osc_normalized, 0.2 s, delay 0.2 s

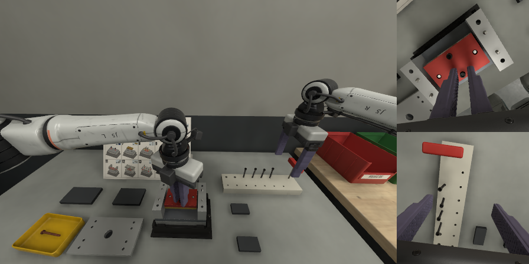R 521 -331 179, 0 0 -100, -100 4 0, 102. L 404 52 139, 0 0 -100, -49 -87 0, 17. Base. Camera 160 -1 527, 86 -1 -51, -1 -100 0

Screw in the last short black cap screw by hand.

[0.000, 0.000, 0.000, 0.000, 0.000, 0.000, -0.60, -0.002, 0.001, 0.003, 0.002, 0.000, 0.647, 0.74, 0.000, 0.000, 0.000]
